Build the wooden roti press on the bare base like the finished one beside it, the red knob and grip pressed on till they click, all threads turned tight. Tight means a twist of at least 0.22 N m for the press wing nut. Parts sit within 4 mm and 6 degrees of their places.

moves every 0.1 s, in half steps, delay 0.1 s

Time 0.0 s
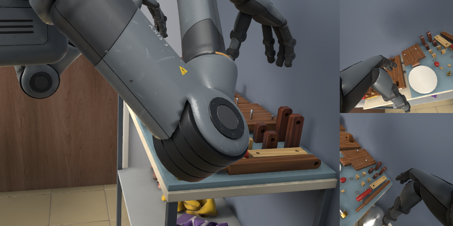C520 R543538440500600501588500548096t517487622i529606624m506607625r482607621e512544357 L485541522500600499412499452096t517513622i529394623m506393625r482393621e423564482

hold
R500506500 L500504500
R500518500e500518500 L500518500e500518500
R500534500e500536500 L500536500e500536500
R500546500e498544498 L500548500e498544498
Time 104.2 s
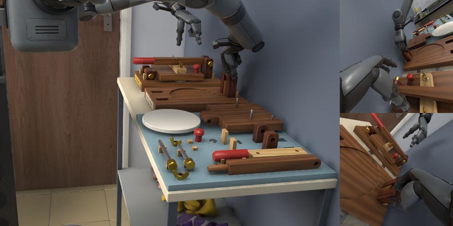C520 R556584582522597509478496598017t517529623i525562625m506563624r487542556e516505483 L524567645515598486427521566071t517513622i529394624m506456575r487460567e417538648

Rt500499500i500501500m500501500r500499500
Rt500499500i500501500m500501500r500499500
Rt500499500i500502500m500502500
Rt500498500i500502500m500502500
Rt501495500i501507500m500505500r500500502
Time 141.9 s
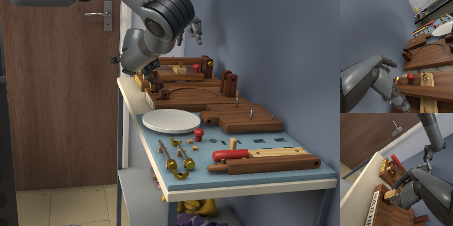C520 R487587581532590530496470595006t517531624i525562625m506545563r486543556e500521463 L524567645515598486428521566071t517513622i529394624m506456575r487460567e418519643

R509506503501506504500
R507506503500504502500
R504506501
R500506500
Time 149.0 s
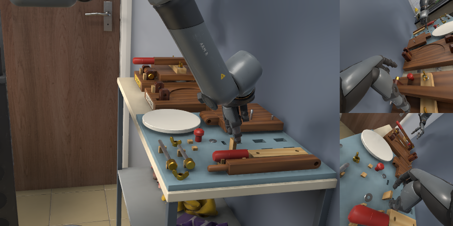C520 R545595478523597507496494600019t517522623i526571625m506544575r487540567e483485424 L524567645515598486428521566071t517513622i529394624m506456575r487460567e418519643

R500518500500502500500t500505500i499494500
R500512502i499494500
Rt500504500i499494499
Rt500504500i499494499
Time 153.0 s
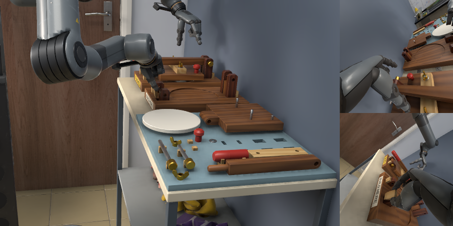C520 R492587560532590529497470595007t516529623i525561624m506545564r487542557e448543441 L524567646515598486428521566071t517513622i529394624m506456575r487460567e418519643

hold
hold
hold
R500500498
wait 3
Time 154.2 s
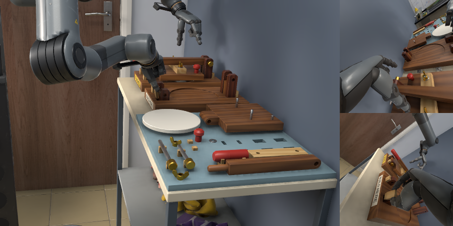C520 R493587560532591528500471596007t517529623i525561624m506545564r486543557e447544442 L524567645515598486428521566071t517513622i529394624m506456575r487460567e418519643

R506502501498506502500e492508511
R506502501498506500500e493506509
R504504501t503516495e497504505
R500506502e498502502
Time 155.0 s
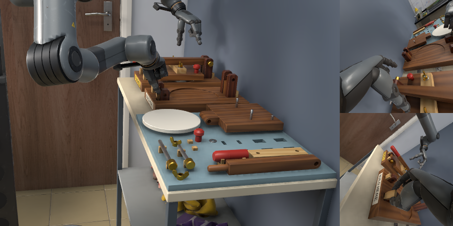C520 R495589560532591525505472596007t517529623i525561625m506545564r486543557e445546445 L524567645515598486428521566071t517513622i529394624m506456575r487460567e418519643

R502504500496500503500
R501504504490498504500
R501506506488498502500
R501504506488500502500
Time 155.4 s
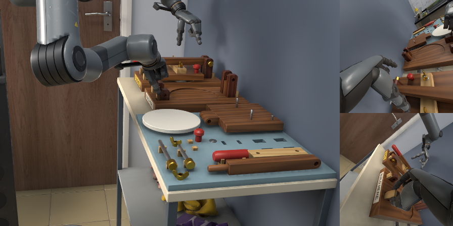C520 R495590560530593521504476597007t518529623i525561625m506545564r486543557e447546445 L524567645515598486428521566071t517513622i529394624m506456575r487460567e418519643

R501504506488500502500
R501504504488500502500t502516495
R501504506488500504500
R501506506488500504500
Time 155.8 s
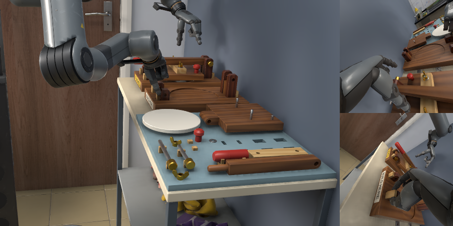C520 R495591561529595513504485599007t517529623i525561625m506545564r486543557e450547449 L524567645515598486428521566071t517513622i529394624m506456575r487460567e418519643

R501508504490498504500
R500510502494498503500
R500510502494500503500
R500510502494500503500
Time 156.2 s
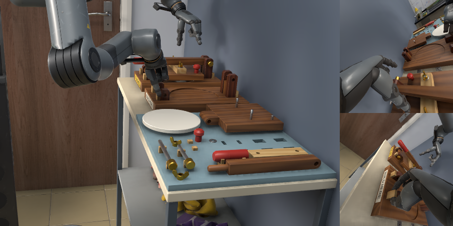C520 R495593562526596508504491600007t516530623i525561625m506545564r486543557e453548452 L524567646515598486428521566071t517513622i529394624m506456575r487460567e418519643

R500510502494500503500
R502510502494500503500
R502508502
R500506502496500501500
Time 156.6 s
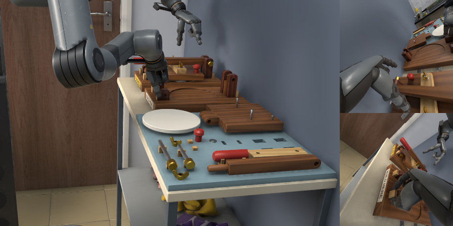C520 R495595563524597504504495600007t516530623i525561625m506545564r486543557e455548454 L524567646515598486428521566071t517513622i529394624m506456575r487460567e418519643

R498504500
hold
hold
R500502500t504513497i499487496
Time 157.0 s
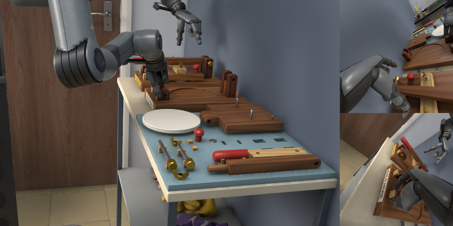C520 R495595563524597503504496600007t516529623i525561625m506545564r486543557e455549455 L524567645515598486428521566071t517513622i529394624m506456575r487460567e418519643

Rt501505499i499495499
Rt500499500i500501500
Rt500499500
Rt500498500i500502500
R500500500t500498500i500502500
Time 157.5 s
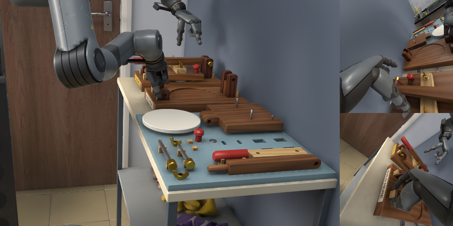C520 R495596563524597502504496600010t515527623i525563625m506545564r486543557e455549455 L524567645515598486428521566071t517513622i529394624m506456575r487460567e418519643

Rt500495500i500506500m500500501r500500501
Rt501495500i501506500m500499505r500499505
Rt501497500m500500506
R500496500m500500506r500499505
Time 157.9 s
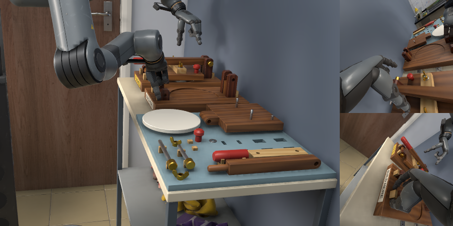C520 R495596563524597503504496600017t516523623i525569625m506544566r487542559e455549455 L524567645515598486428521566071t517513622i529394624m506456575r487460567e418519643

R500486500m500500506r500499505
R500476500m500499505
R500472500r500499504
R500472500m500500502r500499502
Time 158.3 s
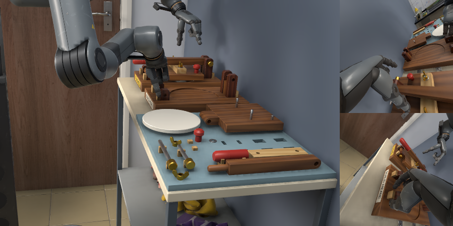C520 R495592563524597503504496600018t516523623i526570625m506544574r487541565e456548454 L524567645515598486428521566071t517513622i529394624m506456575r487460567e418519643

R500482500
hold
hold
R500498500 L500498500
R500490500e500490500 L500490500e500490500
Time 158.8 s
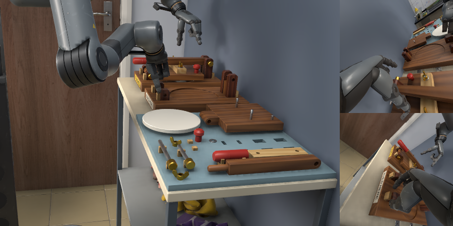C520 R495589563524597503504496600018t516523623i526570625m506544575r487540567e457548454 L524567645515598486428521566071t517513622i529394624m506456575r487460567e418519643

R500478500e500478500 L500478500e500478500
R500472500e500470500 L500472500e500472500
R500480498e498478500 L500478498e500478500
L500492498
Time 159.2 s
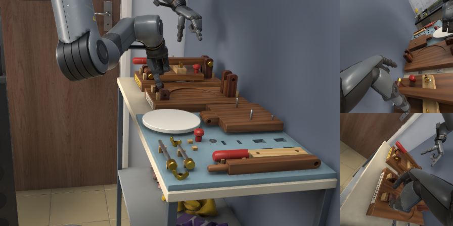C520 R495584563524597503504496600018t516523623i526570625m506544575r487540567e457544454 L524562646515598486428521566071t517513622i529394624m506456575r487460567e418515643

R500500500 L500500500
hold
hold
hold
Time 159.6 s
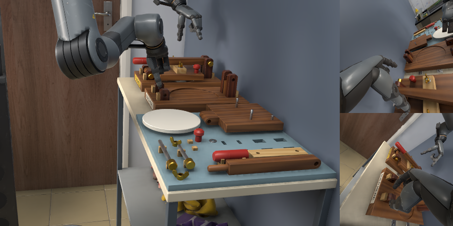C520 R495584563524597502504496600018t516523623i526570625m506544575r487540567e457543454 L524562645515598486428521566071t517513622i529394624m506456575r487460567e418514643

R504488489502506502500t501501500i500498500 L493504481500494502500t500496501i499509501
R512478474503518506500t501505500i500494499m500500499r500500499 L486512462498490502500t500490502i499514502
R525484451508534509500t501502500i500497499m500499500r500501500 L476520439497484505500t500489502i499515501
R536498433510546511500t500500501i500501500m500499500r500500501 L471524420497480507500t500488501i499512500
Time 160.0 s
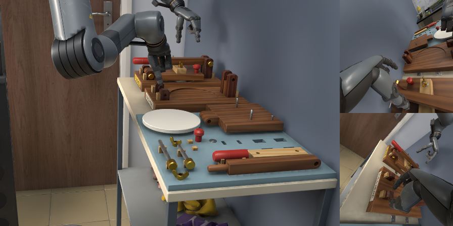C520 R497581559521598502513495599014t517525623i525566625m506544575r487540566e455543453 L522563640514598486424520562059t517507623i528405625m506456575r487460567e414515643

R541512416512558514500m500500501r500500501 L464528403497476507500t500489500i499510500
R546518407513564516500i500503501 L460532393495472509500t500491500i499511500
R543520404513568516500t500499500 L460534389493470509500t500490500i499511500
R537522401513568516500e402496508 L462534389495470509500t500490500i499511500
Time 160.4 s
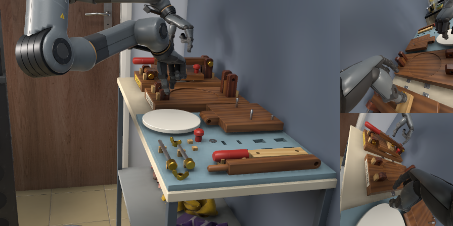C520 R506584540511599504555490583016t517524624i525569625m506544575r487540567e439542447 L514570619511598486412516545040t517494624i527419625m506456575r487460567e401521642

R524522399513568516500 L464536390495470509500t500491500e462560443
R514522396513568516500 L468534390495470507500t500493500i500506500
R505522392513568516500 L476536388495468509500t500493500i500504500
R499522391513566516500 L484536389495468509500t500500499i500502500
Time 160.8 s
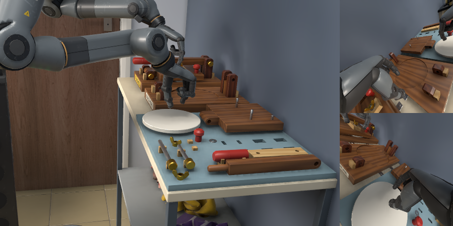C520 R511589518502599511589493544017t517523624i526569625m506544575r487540567e419540449 L507577595508598484404512524025t517484624i526429625m506456575r487460567e392533630

R496520397510562515500e435484523 L490538388495466509500t500491498i499512497m500500499r500500499
R494518412508556513500e457484509 L496540387496466511500t500498500i500501500m500500501r500499500
R495514432508544511500e471488509 L500540387496466511500t500496500m500500501
R498512452505530507500e484492503 L501538391495468509500t500493499i500503499m500500499
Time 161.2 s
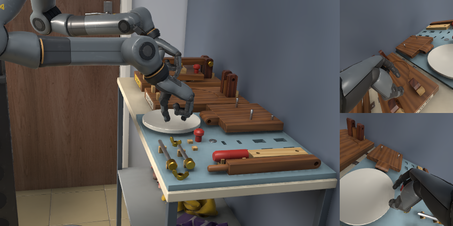C520 R509592497498598519600501502017t517523624i526569625m506544575r487540567e405537453 L505585570505598482400505499016t517478623i525435624m506456575r487460566e392546609

R500506474503516504500e493496497 L502536398497470509500t500498500i500498500m500500499e524514433
L501530409497474509500r500501500e539504476
R500500502 L501524433497480507500m500500501e538498494
L501518455497486505500e528498498
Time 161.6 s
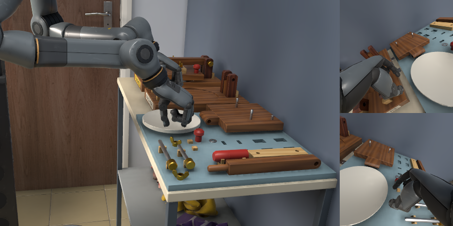C520 R509593492498598522600504491017t517523624i526569625m506544575r487540567e403535453 L504592548503598480403498478015t517476623i525432625m506456574r487460567e397550593

L500508476498492502500i500499500e516498499
L499502492e504500501
hold
hold
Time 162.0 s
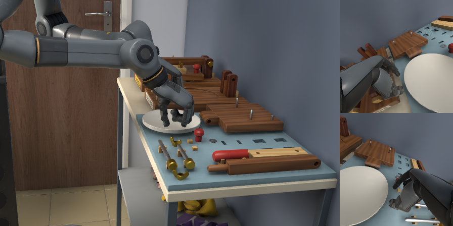C520 R509594493498598521600504492017t517523624i526569625m506544575r487540567e403535453 L505593544502598480404496473016t517476623i526431625m506456575r487460567e401550593

hold
hold
hold
R500510500 L500510500e503498508
R500520502 L500522500e509496517
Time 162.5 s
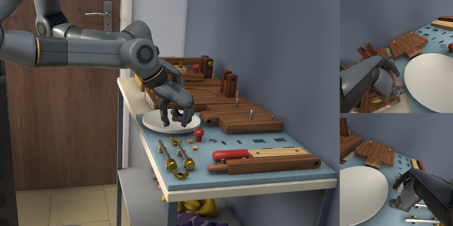C520 R509594493498598521600504492017t517523624i526569625m506544575r487540567e403535453 L505593544502598479404496473016t517476623i526431625m506456575r487460567e401550593

R501528504498500500500 L500530502e512496522
R501530504 L502528502e508498515
R499522504e504502499 L502524500
R498514502e507498491 L501516496
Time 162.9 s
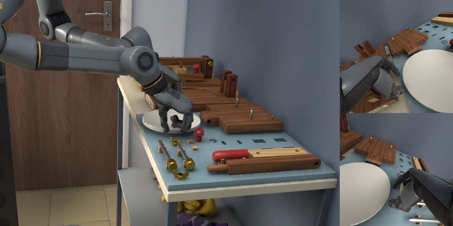C520 R509599493498598520600504492017t517523624i526569625m506544575r487540567e404537455 L505599544502598479404496473016t517476623i526431625m506456575r487460567e403549596

R499508504e508498487 L501508492
R499502508e506500489 L501500492
R498500511e504500497 L500498490
R498500514 L502500486
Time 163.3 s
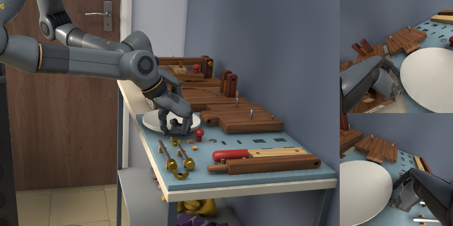C520 R509601494498598521600504492017t517523624i526569625m506544575r487540567e405536453 L505601543502598480404496473016t517476623i526431625m506456575r487460567e403549595

R499500516 L501500484
R499500520 L501500482
R499500518t502501500 L501500480
hold
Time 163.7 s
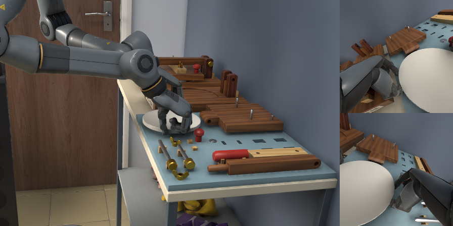C520 R509601496498598519600504491017t515523624i526570625m506544575r487540567e405537454 L505601542502598481404497472016t516476623i526430625m506456575r487460567e404549594

Rt503501500 Lt502501501
R499500518i500498500
R499498518t504500500 L499496482t502502501
R499484518i500498499 L499484482i500502500
R499468518 L501468482t503502500
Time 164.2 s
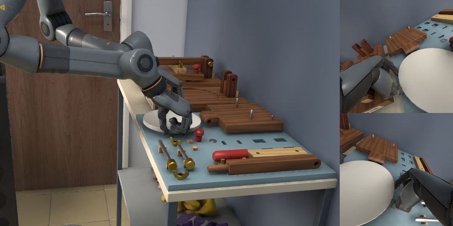C520 R509601496498598519599504490017t515524624i526570625m506544575r487540567e405537455 L505601541502598481404497471016t515476624i526430625m506456575r487460567e404549594

R504450522t505501500i500498499 L504448485i500503500e512496512
R511444529504496499500 L509440494e527490532
R528454550t504502500i500499500m500500499 L527452514496502499500t504502500e534488535
R548470569504494499500t502502500r500500499 L544468533i500504500
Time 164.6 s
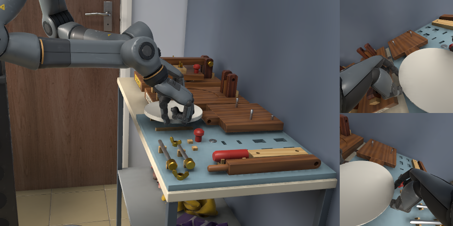C520 R510592497498598519599504491017t515523623i526570625m506544575r487540567e406537453 L506593543502598481404497471017t516476624i526430625m506456575r487460567e406548597

R558484582504494499500m500500498r500500498 L554482544496502499500
R560492583504494497500t502501500i500499500e578536534 L556490546497500496500
R558494584504494497500e583530525 L554494546e525492506
R556494582504492497500e588522520 L552494546495500497500
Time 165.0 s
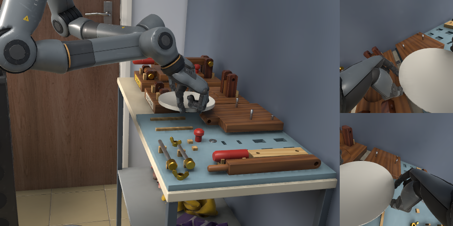C520 R521589509498598519600503493016t514525623i526571625m506544574r487540565e419545459 L517589555503598481405497469018t516478623i526431625m506456575r487460567e412546603

R554496584e584518529 L550494549t503500500
R553498587504492497500e575516540 L549496551497500496500t503499500
R542498595504492497500e566512546 L541496556497500496500
R530496598504492497500e565506538 L528496560497498496500
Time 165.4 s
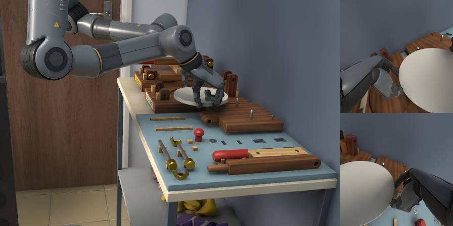C520 R534589524498598519600502496016t514525623i526571625m506544573r487540565e437549465 L527589569505598481406498466018t517478623i525431625m506456575r487460567e418543606

R512494601504492497500e558502531 L510494563497498496500i500503499
R496494600504490497500e544502533 L492496564497498496500t503498501
R481496598506490497500e537500526 L478496562497498496500
R471498596506490497500e528498524 L467500560497498496500i500502499
